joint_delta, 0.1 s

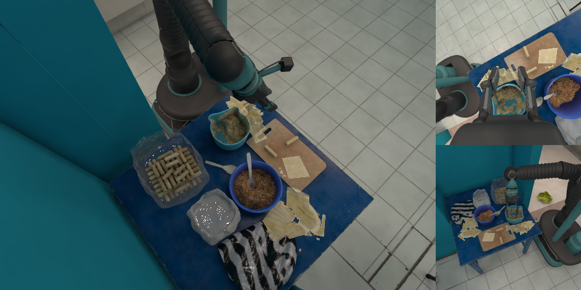R joints -74 10 80 33 88 101, 80 524 202, -52 19 -83, 45 89 -7, 38. Torso joints 95. Camera 422 738 764, -24 -33 -91, -76 65 -4

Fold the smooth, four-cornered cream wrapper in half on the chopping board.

R456584392412532554500
